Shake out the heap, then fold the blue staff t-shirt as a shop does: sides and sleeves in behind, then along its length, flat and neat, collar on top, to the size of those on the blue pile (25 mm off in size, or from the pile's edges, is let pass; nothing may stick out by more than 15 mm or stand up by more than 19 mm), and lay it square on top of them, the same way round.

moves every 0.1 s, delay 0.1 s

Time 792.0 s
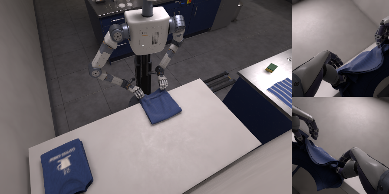C554 R494788459563556446543417464005t516537624i521557626m504557625r488552622l473553609e400721474 L537783476508556418494583556032t516478625i521431626m504431625r488431622l472429609e577725575

L499502501t499495500
L499502501t499494500i500505500m500505500r500505500l500504500
L500503501t500494500
L500503502t500496499i500503499r500507500l500507500
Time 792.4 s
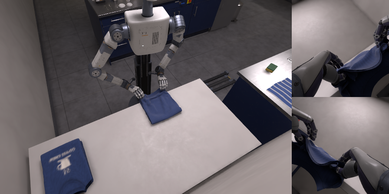C554 R494788459563556446543417464005t516537624i521557626m504557625r488552622l473553609e400721474 L537784476508556418494583556020t515472625i521437626m504437626r488436622l472434609e577725575

L500503502t501491498i500506499m500503499r500507500l500508500
Lt500495500i500505500m500505500r500504500l501504500
L500502501
L500503501t499498501i500504500m500505500r500506500l500505500
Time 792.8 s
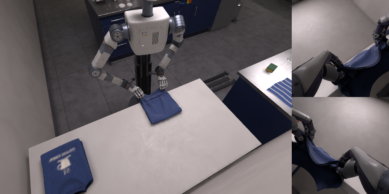C554 R494788459563556446543417464005t516537624i521557626m504557625r488552622l473553609e400721474 L537785477508556418494583556009t516465624i521442625m504440625r488443622l472441609e576725575

L500503501t500496500i500505500m500505500l500505500
L500503501t500495500i500505500m500505500r500506499l500505500
Lt500494500i500505500m500505500r500506499l500506500
Lt500494500i500507499m500506500
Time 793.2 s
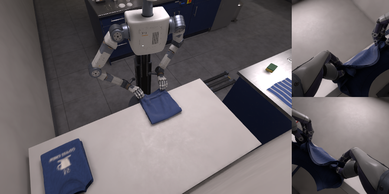C554 R494788459563556446543417464005t516537624i521557626m504557625r488552622l473553609e400721474 L537786477508556418494583556001t515463625i521446626m504447626r488449622l472446609e576726574

Lt500491499i500507498m500506499l500504500
Lt500490497m500503498
Lt501484495i499509497m500504497
Lt502479492i498512495m500506496
hold
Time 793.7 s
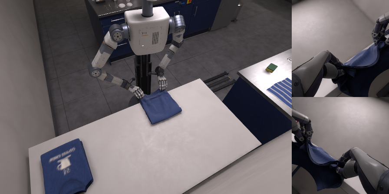C554 R494788459563556446543417464005t516537624i521557626m504557625r488552622l473553609e400721474 L537786477508556418494583556000t515462626i521448626m504448626r488453621l472451610e576726574

hold
hold
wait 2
R500495499501500501500 L500495500501500500500
R500489498502500502500 L500490500503500500500
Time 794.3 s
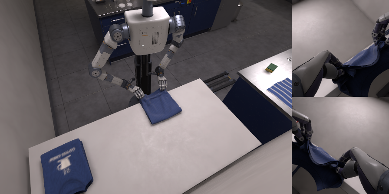C554 R494787459563556446543417464005t516537624i521557626m504557625r488552622l473553609e400721474 L537786477508556418494583556000t514461625i520447626m503449626r488453621l472451610e576726574

R501485497503500503500m500497499e490488493 L500487499505499500500
R501484497503500504500e489488492 L501486499505499500500
R501483497503500504500 L502484498505500500500
R502482496504500504500t501514495 L502482498506501500500
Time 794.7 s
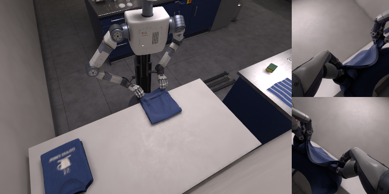C554 R494782457560561448547421460005t516537624i521557625m504556625r488552622l473553609e397717472 L537781477508561421494579561000t514461625i520447626m503449626r488453621l472451610e577723578

R502481494504499504500m500497499r500499500 L502481497506500500500
R502480492504500505500 L502481495506500501500e496488514
R503480491504500505500 L503481493506500501500
R505480489504500504500 L504480492506500501500
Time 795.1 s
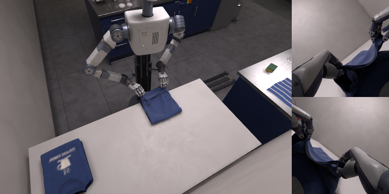C554 R495774455556568452552426456005t516537624i521557625m504556625r488551622l473553609e392711470 L538774476507568427493573568000t514461625i520447626m503449626r488453621l472451610e577718583

R505481487504500504500 L506480490506499500500
R506480486504500504500 L508480487506499500500
R507480484504500505500 L508480486506500500500
R508480484504500505500 L508480485506500501500
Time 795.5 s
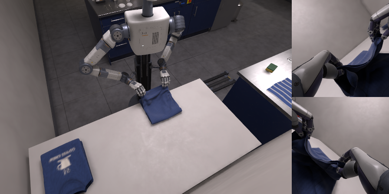C554 R497767450552574456556432452005t516537624i521557625m504556625r488551622l473553609e389706468 L540766472507574433493567574000t514461625i520447626m503449626r488453621l472451610e573715588

R508480483504500505500 L507481485507500501500
R508481484504500504500 L507482485506500500500e449494508
R507483485504500504500 L507482486504500500500e469500501
R507484486503500503500 L507482486503500500500e507509493
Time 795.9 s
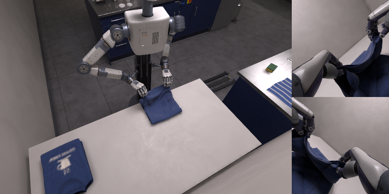C554 R500759444546579460560439449005t516537624i521557625m504556625r488551622l473553609e388703464 L543759466506580440492560579000t514461625i520447626m503449626r488453621l472451610e557712592

R508484486503500503500 L508484486504500500500e534515486
R509484485503500503500 L509485485505500500500
R509485485503500504500 L508486485505500500500
R508485485503500504500 L506487486505500500500
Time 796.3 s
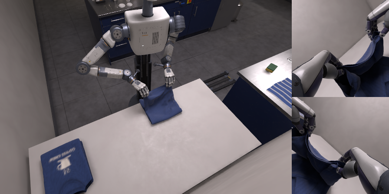C554 R503753438543583464563444446005t516537624i521556625m504556625r488551622l473553609e388700460 L547752460506583445492556583000t514461625i520447626m503449626r488453621l472451610e565717587

R506486486503500503500 L505488487504500501500e519513480
R506487486503500503500 L506488487504500501500e515513480
R507488487502500503500 L506488487503500500500e514512479
R507489488502500502500 L506489488503500500500e514511479
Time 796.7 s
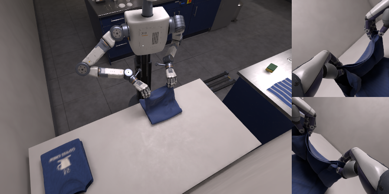C554 R506748432538586467566449444005t516537624i521556625m504556625r488551622l473553609e390698455 L549747455505586449491551586000t514461625i520447626m503449626r488453621l472451610e575723579

R506491489502500502500 L506491489503500500500
R504492490502500502500 L505492490503500500500
R503494493 L503495493502500500500
hold
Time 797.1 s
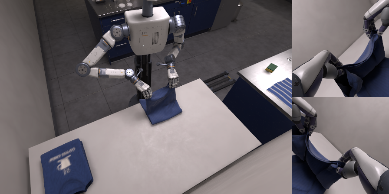C554 R508744428536588470567453443005t516537624i521556625m504556625r488551622l473553609e392696450 L551744451505588453491547588000t514461625i520447626m503449626r488453621l472451610e580727571

hold
hold
hold
hold
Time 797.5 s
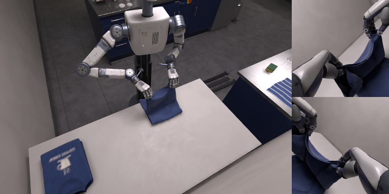C554 R508744428536588470567453443005t516537624i521556625m504556625r488551622l473553609e393696449 L551744451505588453491547588000t514461625i520447626m503449626r488453621l472451610e581728569

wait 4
R502496496501500501500 L502496496501500500500
R504492492501500502500 L504492492
R506488488501500502500e507491485 L506488488502500500500
R507487486502500502500 L507487486503500501500
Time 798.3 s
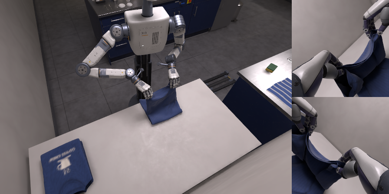C554 R509742426535589470568454442005t516537624i521556625m504556625r488551622l473553609e394695448 L552742449505589454491546588000t514461625i520447626m503449626r488453621l472451610e582729567

R508486484502500502500 L508486484503500501500
R508485483502500503500 L508485483503501500500
R509485482502500503500 L509485482503501500500
R510485480502500503500 L510485480504500500500
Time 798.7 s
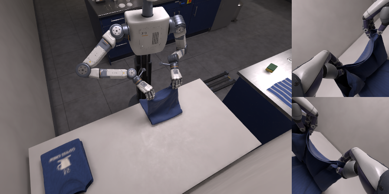C554 R512737421532591472569458441005t516537624i521556625m504556625r488551622l473553609e397691441 L555737443504590457491543590000t514461625i520447626m503449626r488453621l472451610e585733556

R510487479502500502500 L511487479504500501500
R511487478502500502500 L511487478504500501500
R511488478502500503500 L511488478503500500500
R512488478502500503500e515485482 L511488477503500500500
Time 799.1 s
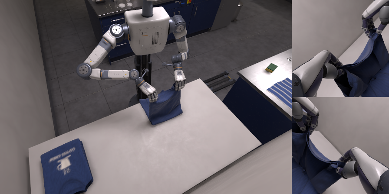C554 R517731411529593475571462440005t516537624i521556625m504556625r488551622l473553609e402687435 L560731434503593463491538592000t514461625i520447626m503449626r488453621l472451610e589735542

R511490478503500503500 L511490477504500500500
R511491478503500503500 L511490477504500501500
R511492478502500503500 L511492478503500501500
R511492479502500502500 L510493479503500500500
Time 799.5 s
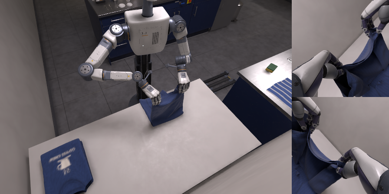C554 R521727403524595479572468439005t516537624i521556625m504556625r488551622l473553609e408681429 L565727425503594467491533594000t514461625i520447626m503449626r488453621l472451610e592736527

R510493480502500502500 L510494481503500500500
R509494482502500502500 L509494482503500500500
R508496484 L508495484
R507497487501501501500 L506496487502500500500
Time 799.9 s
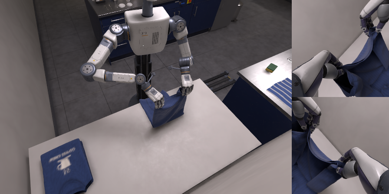C554 R525725395522596481573471438005t516537624i521556625m504556625r488551622l473553609e413678424 L569725418503596471491529595000t514461625i520447626m503449626r488453621l472451610e594734517

R503498492 L504498493
hold
L500500500
hold
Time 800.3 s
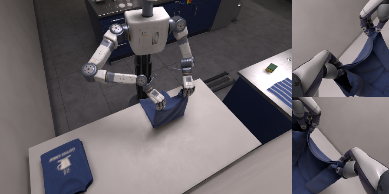C554 R527724392521596482573472437005t516537624i521556625m504556625r488551622l473553609e416677423 L570724415502596473491527596000t514461625i520447626m503449626r488453621l472451610e595733512

R500500500
hold
hold
hold
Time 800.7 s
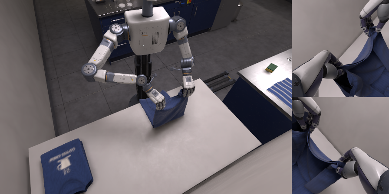C554 R527724392521596482573472437005t516537624i521556625m504556625r488551622l473553609e416677423 L570724415502596473491527596000t514461625i520447626m503449626r488453621l472451610e595733513

hold
hold
hold
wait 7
Le508496500
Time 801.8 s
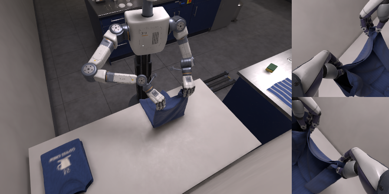C554 R527724392521596482573472437005t516537624i521556625m504556625r488551622l473553609e416677423 L570724415502596473491528596000t514461625i520447626m503449626r488453621l472451610e595733513

Le516491499
Le522488498
R500500501 L500500501e520489499
R498501504 L498501504499500500500e512494504
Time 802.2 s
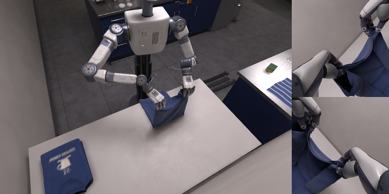C554 R527724392521596482573472437005t516537624i521556625m504556625r488551622l473553609e416677423 L570724415503596473491527596000t514461625i520447626m503449626r488453621l472451610e600730512

R496503508499500500500 L496502507e504499508
R494504511499500499500 L494504511498500500500e500503512
R494504512499499498500 L494504512498500500500e499504514
R493505513499499498500 L493506513498500500500
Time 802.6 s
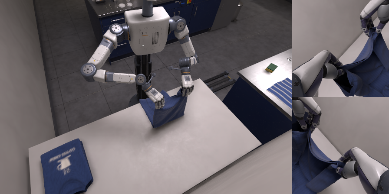C554 R525725395522596481573471438005t516537624i521556625m504556625r488551622l473553609e414678424 L568725418503596471491529595000t514461625i520447626m503449626r488453621l472451610e603729515

R493506514498500499500e490505507 L493506513498500500500
R493506514498500499500e491505507 L493507514498500500500
R492507515499500498500e490505508 L493507515497500500500
R492508515499500498500 L492508516497500499500
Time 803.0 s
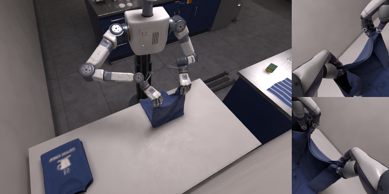C554 R522728401524595479572468439005t516537624i521556625m504556625r488551622l473553609e410680427 L566728423503595468491532594000t514461625i520447626m503449626r488453621l472451610e602731522

R492509516498500498500 L491509517497500499500
R492509516498500498500 L492509516497500500500
R492510517498500498500 L492510516497500500500
R491511516498500497500 L492512517497500500500
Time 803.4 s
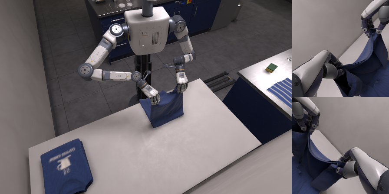C554 R519731407527593477571464440005t516537624i521556625m504556625r488551622l473553609e406684431 L562731429503593463491537593000t514461625i520447626m503449626r488453621l472451610e600732531

R491512517497500497500 L492513517496500500500
R491514517497500497500 L492513517496500500500
R491514517498500497500 L492514517496500499500
R492515516498500497500 L493515517496500499500
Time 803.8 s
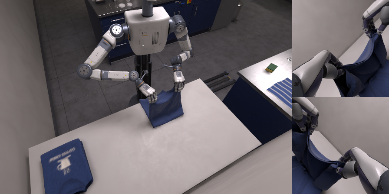C554 R515736414531591473570459441005t516537624i521556625m504556625r488551622l473553609e401689437 L559736436503591459491542591000t514461625i520447626m503449626r488453621l472451610e597732543

R492515516497500497500 L493516517496500499500e494494530
R492516516497500497500 L493516516496499500500
R492516516497500497500 L493516516496499500500
R492517516498500497500 L492516516496500500500
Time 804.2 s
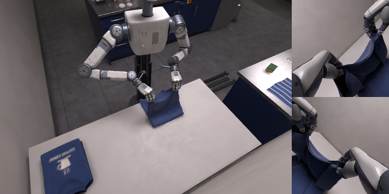C554 R512742420535589470568454443005t516537624i521556625m504556625r488551622l473553609e397695444 L556742442505588454491547588000t514461625i520447626m503449626r488453621l472451610e594730555

R492516515498500497500e492507515 L492516516496500500500
R492516515497500497500 L493517515495500500500
R492516514496500496500 L493516515495500500500
R492516514496500496500 L494516514495500499500
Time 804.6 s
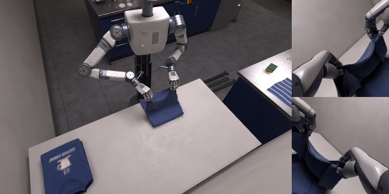C554 R509748426539586466565449444005t516537624i521557625m504556625r488551622l473553609e394698451 L553749448505585448491552585000t514461625i520447626m503449626r488453621l472451610e587727567

R493516514497500496500 L494515514495500499500
R493516513497500496500 L494516513495500499500e477492523
R493515512497500496500 L493515513495500500500
R494515512497500497500 L494515512495500500500
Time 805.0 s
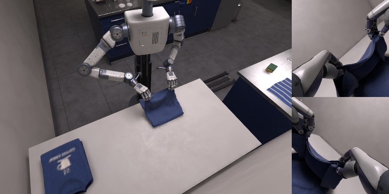C554 R506755431544582463562442447005t516537624i521557626m504556625r488551622l473553609e391702458 L550755454506581442492558581000t514461625i520447626m503449626r488453621l472451610e579723577

R495514511497500497500 L495514511495500500500
R495514510497500497500 L495514510496500500500
R495513510497500497500 L495514510497500499500e481494510
R495512509498500497500 L496513509497500499500e499496504
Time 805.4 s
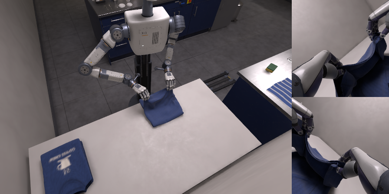C554 R504760435547578459560438450005t516537624i521557626m504556625r488551622l473553609e390705463 L548760458506578437492563577000t514461625i520447626m503449626r488453621l472451610e565720584

R496511508498500497500 L496511508496500500500e510498501
R497510506498500498500 L497510507
R497509506498500498500 L497508506497500500500
L498504503
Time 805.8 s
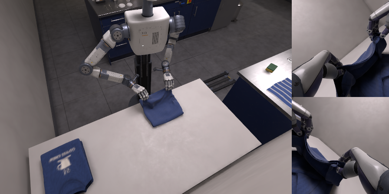C554 R502764438550575457557434451004t516537624i521557626m504556625r488551622l473553609e390707466 L546765461506575434492566575000t514461625i520447626m503449626r488453621l472451610e567719585

hold
R500500500
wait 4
L500501501
R499502502499500499500 L499502503499500500500
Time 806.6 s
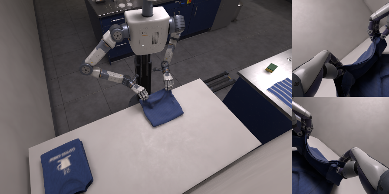C554 R502765439551574456557433452004t516537624i521557626m504556625r488551622l473553609e390707467 L546765461506574433492567574000t514461625i520447626m503449626r488453621l472451610e570719584

R497504506 L497504506498500500500
R496506509498500498500 L495505508497500499500
R496506510497500497500 L494506510496500499500
R495507512497500496500 L494507511495500500500
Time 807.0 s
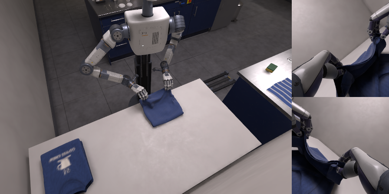C554 R501766441552573455556432453004t516537624i521557626m504556625r488551622l473553609e390708468 L545767463507572431493569572000t514461625i520447626m503449626r488453621l472451610e573719584

R495508513497500496500 L494508512495500500500
R495508511497500496500 L494507511496501499500
R496507511497500496500 L494507511496501499500
R496506510498500497500 L495506509496500500500
